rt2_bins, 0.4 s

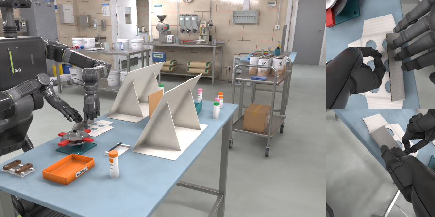R 320 1 887, -10 -4 -99, 94 33 -11, 28, tips 55 104 74, 27 143 96, 5 150 105, -18 146 96, -40 124 84. L 456 71 902, -23 42 -88, -43 77 48, 0, tips 33 -78 94, 28 -110 121, 5 -40 64, -10 -37 59, -22 -37 55. Base. Camera 1470 -910 1380, -49 82 -30, 86 52 -1

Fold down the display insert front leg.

0 132 128 127 128 128 128 174 128 128 128 128 128 128 128 129 126 128 128 129 128 128 128 128 128 128 128 128 128 255 128 128 128 128 128 128 128 128 128 128 128 128 128 128 128 128 128 128
